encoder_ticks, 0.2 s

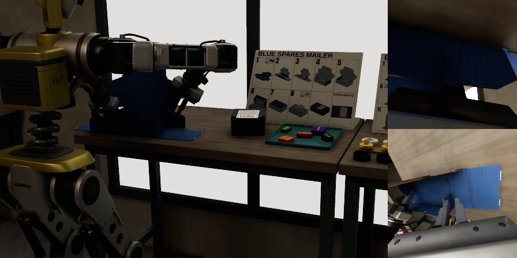R joints 83 50 -95 92 110 -62 32, 470 -161 86, -2 49 -87, 2 -87 -49, 14. L joints 83 33 -113 113 37 -68 -82, 469 106 26, 56 0 -83, 1 100 0, 2. Torso joints 376. Base. Camera -1204 -1031 541, 87 41 -27, 42 -91 -3
2989,2620,966,3096,3297,1340,2418,14,2998,2423,761,3331,2467,1270,1114,2,376,0,0,2048

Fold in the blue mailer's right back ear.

2877,2612,1050,2919,3445,1324,2179,14,2987,2419,751,3319,2458,1281,1116,0,378,0,0,2048
